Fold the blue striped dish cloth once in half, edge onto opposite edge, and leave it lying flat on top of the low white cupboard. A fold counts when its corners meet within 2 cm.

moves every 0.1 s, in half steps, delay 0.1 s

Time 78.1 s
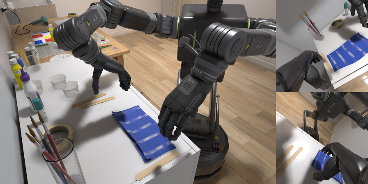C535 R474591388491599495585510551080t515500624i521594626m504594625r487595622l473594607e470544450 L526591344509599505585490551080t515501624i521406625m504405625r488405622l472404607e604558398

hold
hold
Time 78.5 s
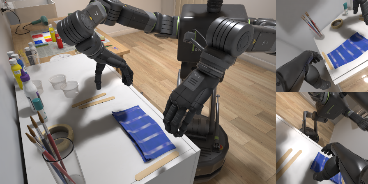C535 R475590389491600495585510551080t515500624i521594626m504594625r487595622l473594607e469544451 L528590344509599506585489551080t515501624i521406625m504405625r488405622l472404607e605558398

R505496503
hold
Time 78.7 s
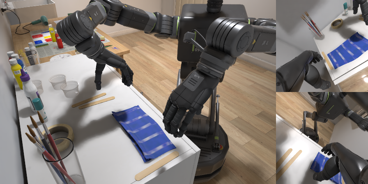C535 R475590390491600495585510551080t515500624i521594626m504594625r487595622l473594607e469544451 L528590344509599506585489551080t515501624i521406625m504405625r488405622l472404607e605558398

L505498503
hold
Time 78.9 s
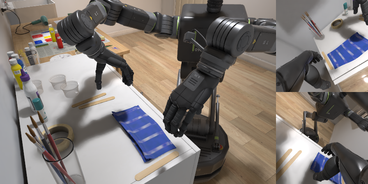C535 R475590390492600495585510551080t515500624i521594626m504594625r487595622l473594607e469544451 L528590344509599506585489551080t515501624i521406625m504405625r488405622l472404607e606558398

hold
L503498502
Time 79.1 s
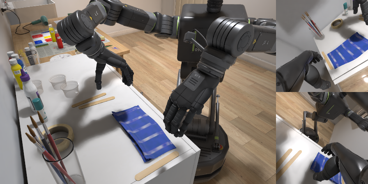C535 R475590390492600495585510551080t515500624i521594626m504594625r487595622l473594607e469544451 L528590344509599506585489551080t515501624i521406625m504405625r488405622l472404607e606558398

hold
hold
hold
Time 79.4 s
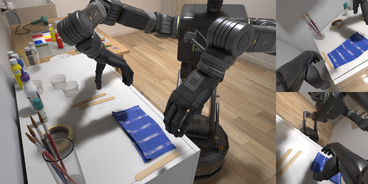C535 R475590390492600495585510551080t515500624i521594626m504594625r487595622l473594607e469544451 L528590344509599506585489551080t515501624i521406625m504405625r488405622l472404607e606558398

L503498502
hold
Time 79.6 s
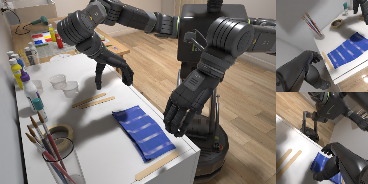C535 R475590390492600495585510551080t515500624i521594626m504594625r487595622l473594607e469544451 L528590344509599506585489551080t515501624i521406625m504405625r488405622l472404607e606558398

hold
hold
hold
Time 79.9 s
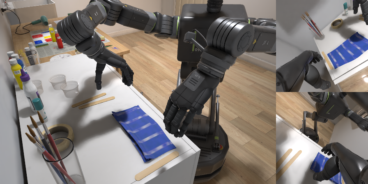C535 R475590390492600495585510551080t515500624i521594626m504594625r487595622l473594607e469544451 L528590344509599506585489551080t515501624i521406625m504405625r488405622l472404607e606558398

hold
hold
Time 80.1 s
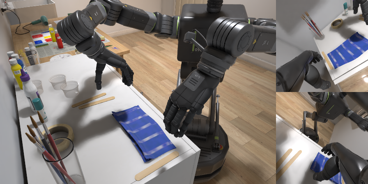C535 R475590390492600495585510551080t515500624i521594626m504594625r487595622l473594607e469544451 L528590344509599506585489551080t515501624i521406625m504405625r488405622l472404607e606558398

hold
hold
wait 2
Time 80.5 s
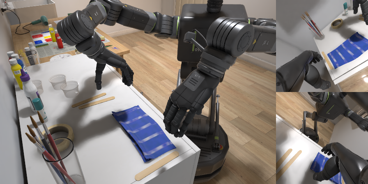C535 R475590390492600495585510551080t515500624i521594626m504594625r487595622l473594607e469544451 L528590344509599506585489551080t515501624i521406625m504405625r488405622l472404607e606558398

done
